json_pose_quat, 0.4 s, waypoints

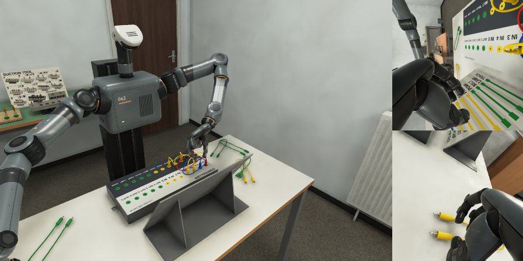R 555 -511 39, 0 0 -100, 34 94 0, 11, tips 17 27 107, 26 65 108, 6 44 74, -13 41 66. L 470 105 201, 67 -32 -68, 43 90 0, 24, tips 17 -27 124, 25 -67 124, 6 -67 125, -13 -40 67. Base. Camera 1104 -448 763, -68 57 -46, 63 77 2
{"right": {"position": [0.555, -0.511, 0.039], "rotation": [0.002, -0.170, -0.985, -0.001], "gripper": 0.011, "thumb": [0.017, 0.027, 0.107], "index": [0.026, 0.065, 0.108], "middle": [0.006, 0.044, 0.074], "ring": [-0.013, 0.041, 0.066]}, "left": {"position": [0.470, 0.105, 0.201], "rotation": [0.393, 0.202, 0.893, -0.088], "gripper": 0.024, "thumb": [0.017, -0.027, 0.124], "index": [0.025, -0.067, 0.124], "middle": [0.006, -0.067, 0.125], "ring": [-0.013, -0.040, 0.067]}, "base": [0.000, 0.000, 0.000]}

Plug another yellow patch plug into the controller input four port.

{"right": {"position": [0.552, -0.510, 0.021], "rotation": [0.002, -0.127, -0.992, 0.002], "gripper": 0.010, "thumb": [0.018, 0.027, 0.107], "index": [0.026, 0.065, 0.109], "middle": [0.006, 0.044, 0.075], "ring": [-0.013, 0.040, 0.067]}, "left": {"index": [0.026, -0.067, 0.124], "ring": [-0.013, -0.041, 0.067]}}
